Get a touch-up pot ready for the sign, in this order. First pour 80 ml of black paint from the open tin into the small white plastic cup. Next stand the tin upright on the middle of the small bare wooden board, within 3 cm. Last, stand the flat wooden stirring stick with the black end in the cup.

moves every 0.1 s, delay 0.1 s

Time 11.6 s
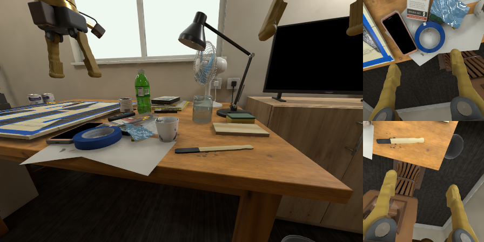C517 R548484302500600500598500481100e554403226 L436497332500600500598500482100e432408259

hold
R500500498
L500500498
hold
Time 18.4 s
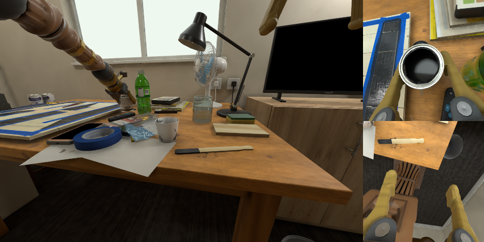C517 R548480302500600500598500481100e554402226 L427524417501566575600500499065e430463301

R500469498e503479517 L499467493e506495505
R500472498e503480518 L499470493e506497505
R499472498e502480518 L500470493e506498505
R499473498e502481519 L500472493e506499505
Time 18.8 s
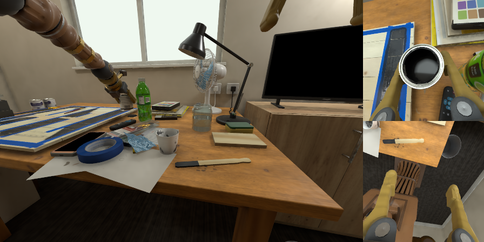C518 R544478304500600500598500480100e548401227 L424522421502566575600500497065e424460304

R499474498e502481519 L500472493e506500506
R500474498e502481519 L500473493e506500506
R500474498e502481519 L500472493e506500506
R500477498e502481520 L500475493e507502506
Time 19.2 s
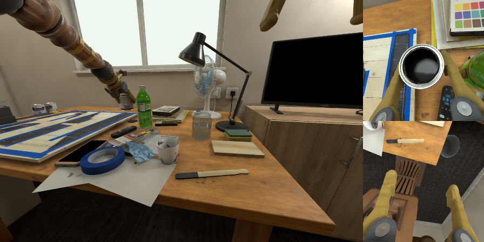C517 R546479300500600500598500481100e551402223 L425523416502566575600500498065e427461299

R500483498e502485521 L500481493e507508506
Re502494521
R500497498
hold
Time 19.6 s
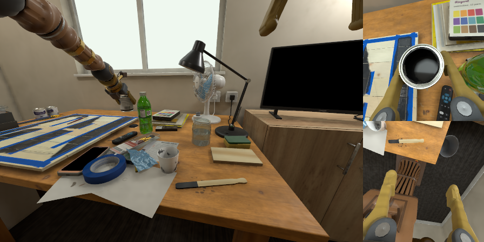C518 R546484302500600500599500483100e552404226 L423527416500566575600500500065e427464299

hold
hold
L500497491
L500497487500501500500
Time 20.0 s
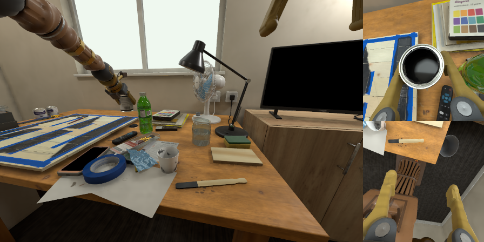C518 R546484302500600500599500483100e552404226 L423527416500566575600500500065e427463299

L500498479500503501500
L501498471501506501500
L503499462500509500500
L507499454500511500500
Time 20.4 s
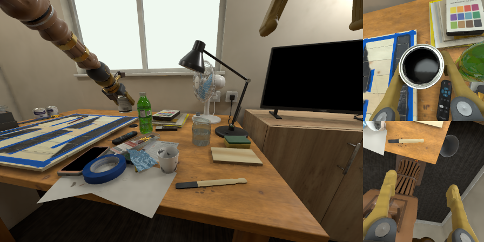C518 R546484302500600500599500483100e552404226 L423528410503565576600500496065e424457297

L511500447500515500500
L517501441500517500500
L522501439500519500500
L528502440500520500500
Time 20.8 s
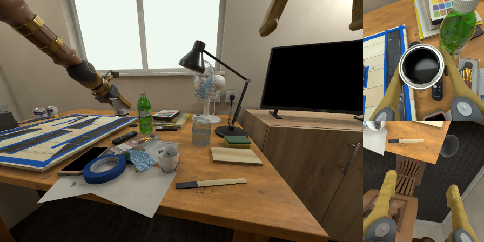C518 R546484302500600500599500483100e552404226 L427528392515565574598500480065e411446289

L533503442500520500500
L537504443500520500500
L541505445500520500500
L543506445500521500500
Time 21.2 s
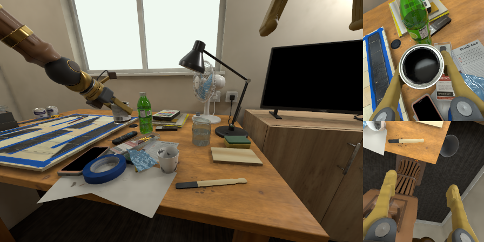C518 R546484302500600500599500483100e552404226 L438530373531565569591501458065e400442280

L544507446500520500500
L544507446499520500500
L545507446499520500500
L544506446499520500500
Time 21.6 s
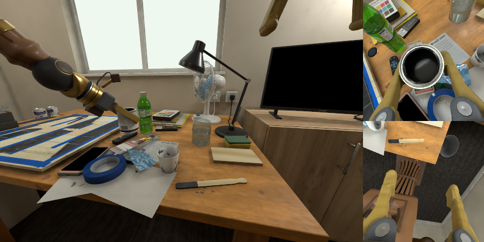C518 R546484302500600500599500483100e553404226 L454533356546565560579501439065e395442277

L543507447500520500500
L541507449499519501500
L537506453498517502500
L532506459497515504500
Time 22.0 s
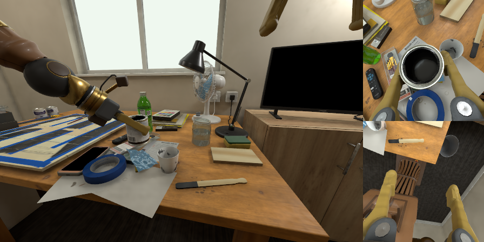C518 R546484302500600500599500483100e552404226 L468536339558566548563501423065e395443277

L525504467496512506500
L519503475496509507500
L512501483496506507500
L507501489496503507500
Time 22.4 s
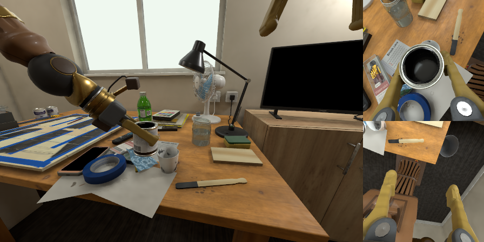C518 R546484302500600500599500483100e552404226 L477538329559572537552501415065e402439279

L502500494496501506500
L501499497497501504500
L500498498
L500498498500500501500
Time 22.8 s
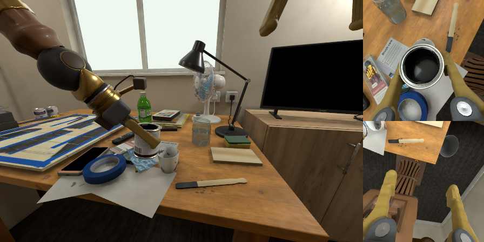C518 R546484302500600500599500483100e552404226 L478538327555577532550500414065e409435280

hold
hold
hold
hold
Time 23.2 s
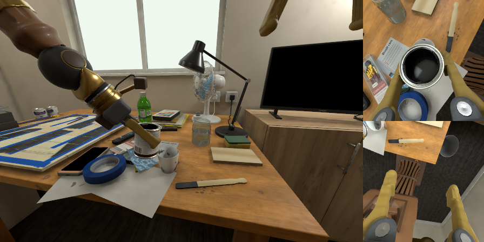C518 R546484302500600500599500483100e552404226 L478538327554577532551500414065e410434280

L499499498499500502500
L499500498498500504500
L499501498496500508500
L499502498494500512500
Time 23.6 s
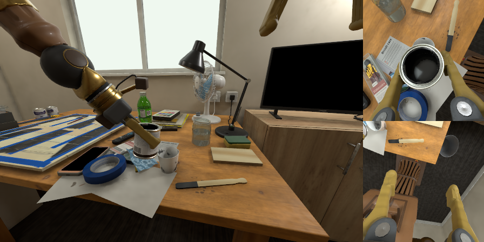C518 R546484302500600500599500483100e552404226 L478538327552579531551500414065e411433280

L500504498491500516500
L500505498490500518500
L500506498489500519500
L500505498490500520500
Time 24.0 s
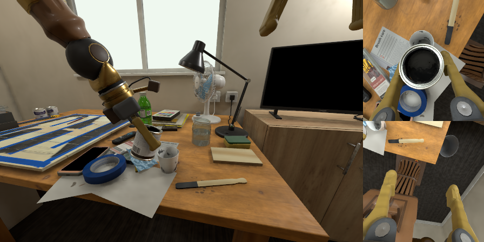C518 R546484302500600500599500483100e552404226 L478540327537590522550500414065e424428280

L500505498490500520500
L500504498490500519500
L500503498490500518500
L500502498491500516500
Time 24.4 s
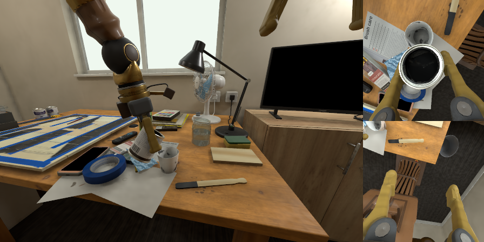C518 R546484302500600500599500483100e552404226 L478542327515598509550500414065e441426281

L500502498492500515500
L500501498493500514500
L499501498493500514500
L499500498493500514500
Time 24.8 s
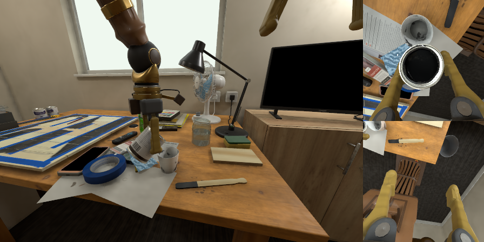C518 R546484302500600500599500483100e552404226 L478543327497600499550500414065e452429281

L500500498493500514500
L500499498493500513500
L500499498493500512500
L499498498494500511500
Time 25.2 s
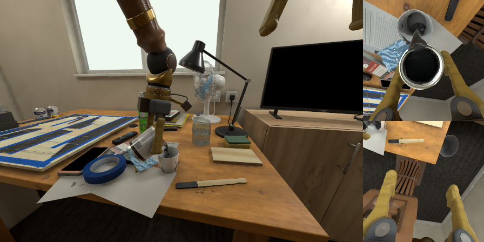C518 R546484302500600500599500483100e552404226 L478544327481598490550500414065e461433283

L499498498496500508500
L500498498497500506500
hold
hold
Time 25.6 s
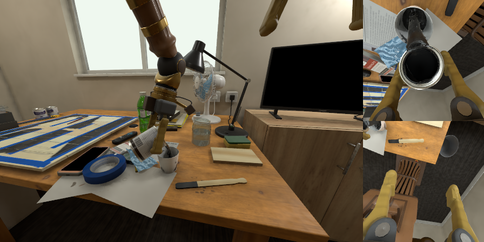C518 R546484302500600500599500483100e552404226 L478544327472595484550500414064e466437284

hold
hold
hold
hold
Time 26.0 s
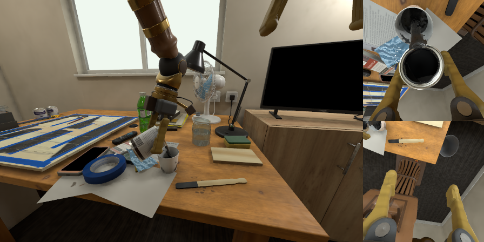C518 R546484302500600500599500483100e552404226 L478544327472595484551500414064e467437284

hold
hold
hold
L499499498501500498500
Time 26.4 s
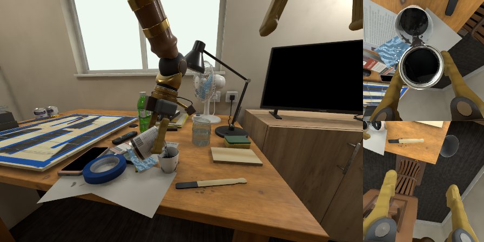C518 R546484302500600500599500483100e552404226 L478544327472595484551500414064e467437284

L499499498502500496500
L499499498504500493500
L500498499506500489500
L500498499509500485500
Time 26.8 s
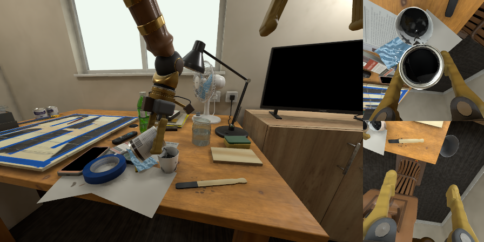C518 R546484302500600500599500483100e552404226 L478544327477596487551500414064e465436283

L500498499510500482500
L500496499511500480500
L501495498511500480500
L501494498511500480500
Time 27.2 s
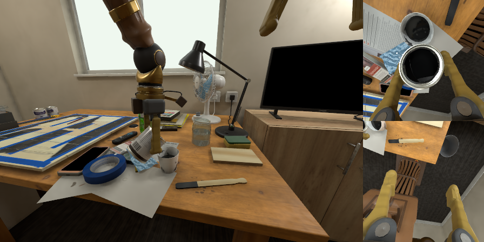C518 R546484302500600500599500483100e552404226 L478543327498600499551500414064e455430282

L501493498512500480500
L500492499512500479500
L499492498512501479500
L499491498511501479500
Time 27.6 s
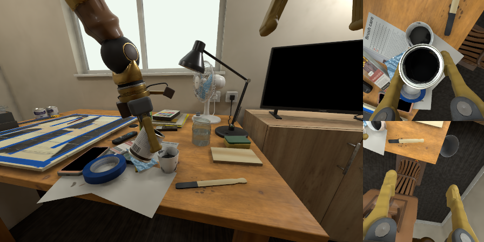C518 R546484302500600500599500483100e552404226 L478542327522597513551501414064e441426280

L500492498511500480500
L501492499511500480500
L501493499512500480500
L503494499511500480500
